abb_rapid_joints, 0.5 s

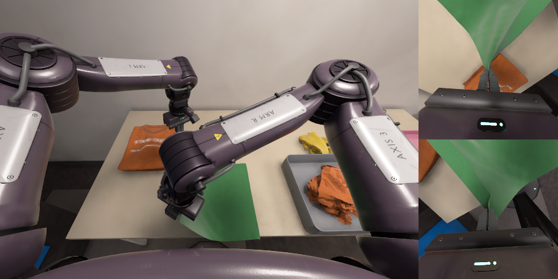R joints 100 3 -96 122 -70 -1 57, 261 91 242, 1 20 -98, -46 -87 -18, 2. L joints 110 12 -125 72 -74 26 8, 567 130 239, -4 12 -99, -65 75 12, 2. Torso joints 812. Base. Head 0 50. Camera 133 0 723, 64 0 -77, 0 -100 0
T_ROB_R: MoveAbsJ [100.2,3.3,-96.2,122.2,-70.2,-0.5,56.6], vmax, fine, tool0;
T_ROB_R: g_MoveTo 2.2;
T_ROB_L: MoveAbsJ [109.8,11.5,-125.1,72.1,-73.9,25.6,7.7], vmax, fine, tool0;
T_ROB_L: g_MoveTo 1.9;
Set_torso [812.1];
Set_base [0.0,0.0,0.0];
Set_head [0.0,50.1];

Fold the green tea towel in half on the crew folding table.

T_ROB_R: MoveAbsJ [105.3,-0.7,-98.0,115.9,-67.5,3.6,54.7], vmax, fine, tool0;
T_ROB_R: g_MoveTo 0.0;
T_ROB_L: MoveAbsJ [110.7,12.1,-126.5,68.7,-71.5,27.5,-0.4], vmax, fine, tool0;
T_ROB_L: g_MoveTo 0.0;
Set_base [0.1,-0.2,0.0];
